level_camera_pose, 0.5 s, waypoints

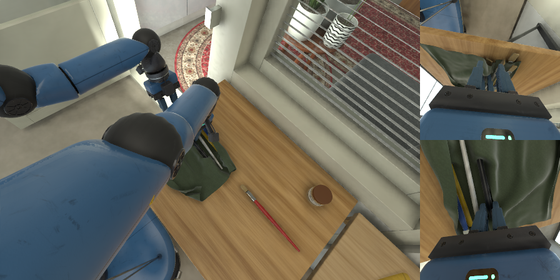R 0 659 325, -14 98 -11, -75 -18 -64, 15. L -74 619 411, 26 91 -31, 76 0 65, 32. Base. Camera 679, 9 90 43, 100 -9 0
R500665331486598489425482436015 L482655353526591469576500565032 B500500500

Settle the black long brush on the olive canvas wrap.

R501662333486598488425482436008 L482650353526592469576500565032
